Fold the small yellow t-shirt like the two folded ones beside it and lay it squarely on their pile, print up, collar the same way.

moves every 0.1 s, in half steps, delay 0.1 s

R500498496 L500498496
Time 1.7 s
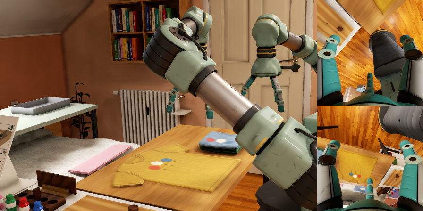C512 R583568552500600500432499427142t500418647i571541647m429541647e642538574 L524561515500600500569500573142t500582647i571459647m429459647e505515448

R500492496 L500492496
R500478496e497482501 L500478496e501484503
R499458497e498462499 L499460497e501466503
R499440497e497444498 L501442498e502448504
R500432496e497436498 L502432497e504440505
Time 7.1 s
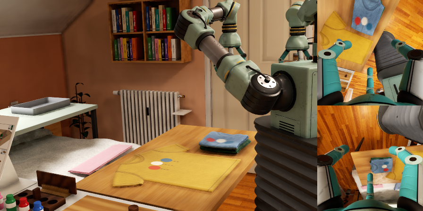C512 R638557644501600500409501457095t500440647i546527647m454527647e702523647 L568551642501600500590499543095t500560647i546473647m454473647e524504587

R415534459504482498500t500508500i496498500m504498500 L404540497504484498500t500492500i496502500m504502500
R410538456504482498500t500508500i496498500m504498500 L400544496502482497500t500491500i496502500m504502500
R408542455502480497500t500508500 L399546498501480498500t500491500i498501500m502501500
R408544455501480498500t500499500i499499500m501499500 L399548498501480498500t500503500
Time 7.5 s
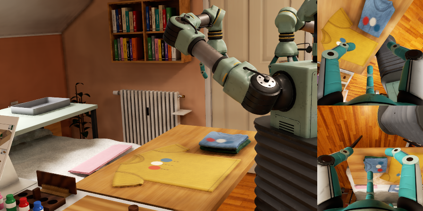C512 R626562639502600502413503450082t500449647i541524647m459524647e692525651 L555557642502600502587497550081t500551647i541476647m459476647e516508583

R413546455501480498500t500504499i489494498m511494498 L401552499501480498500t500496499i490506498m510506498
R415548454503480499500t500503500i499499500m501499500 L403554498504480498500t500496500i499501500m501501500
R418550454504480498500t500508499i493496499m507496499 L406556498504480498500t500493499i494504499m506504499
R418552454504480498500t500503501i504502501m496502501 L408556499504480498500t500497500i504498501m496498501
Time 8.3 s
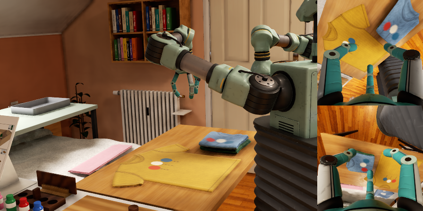C512 R598579625505600505427507432073t500455646i538522647m462522647e656534654 L523576642505600504573493568073t500545646i538478647m462478647e499523573

R430558454503480499500 L417562499504480498500
R431558452503480499500 L419564499504480498500
R433560453503482499500 L422566498503482499500
R435562452501484498500 L424568499503484499500
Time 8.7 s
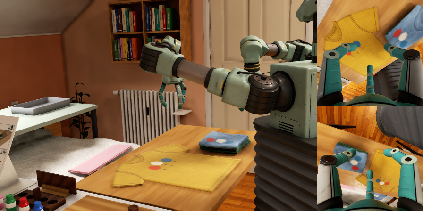C512 R587588618506600507435509425073t500455646i539522647m461522647e642539651 L510586643506600506565491575073t500545646i538478647m462478647e494530569

R437566453501484498500 L426570500503486499500
R437568453503486499500 L428574499503486499500
R440572453503486499500 L430576500503486499500
R441574454503488499500 L431578499503486499500
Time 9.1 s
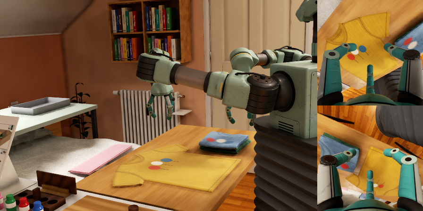C512 R578598612507599508440510420074t500455646i539522647m461522647e633543647 L499596643506599508560490579073t500545646i538478647m462478647e492536568

R444576453502488501500 L436580499503488499500
R449574456502488501500e442560465 L440580499503488499500
R455570459502490501500 L447576499502490501500
R460564462502490501500 L452568499502490501500
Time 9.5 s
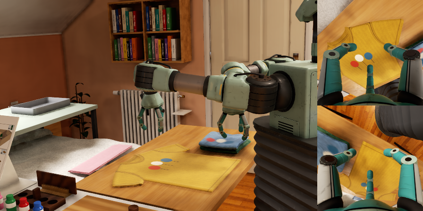C512 R569610605507599509446511417074t500455646i539522647m461522647e622551642 L489609643507599509554489583073t500545646i538478647m462478647e490543567

R466558468502492501500 L459560499502492501500
R472550472502492501500 L466552498
R478540478 L475542499502494501500
R483530481500496500500 L482532499
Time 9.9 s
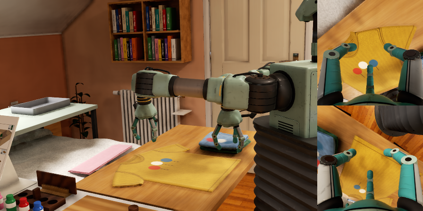C512 R563619601506599510449512415074t500455646i539522647m461522647e615558637 L482619643506599510551488585073t500545646i538478647m462478647e490549568

R488522486500496500500 L488522497500496500500
R492514490 L492514498
hold
hold
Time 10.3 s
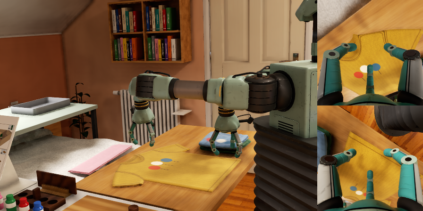C512 R560623599506599511451512414074t500455646i539522647m461522647e613561635 L480623644506599510549488586073t500545646i538478647m462478647e490552569

L503498499
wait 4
R504496498 L504494498
R505496499 L507492497
hold
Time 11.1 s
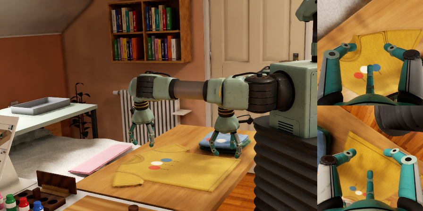C512 R560623598506599511451512414074t500455646i539522647m461522647e612561634 L480623644506599510549488586073t500545646i538478647m462478647e490553569

R505496499
hold
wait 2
Li489506500m511506500
Li494503502m506503502
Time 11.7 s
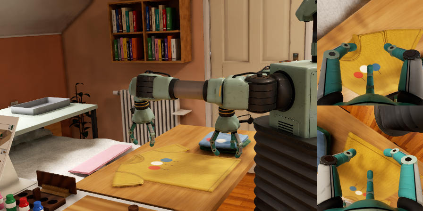C512 R561623598506599511451512414074t500455646i539522647m461522647e613561634 L480623644506599510549488586071t500545646i537479647m463479647e490552569

Li494503502m506503502
Li494504502m506504502
Li493504501m507504501
Li492505500m508505500
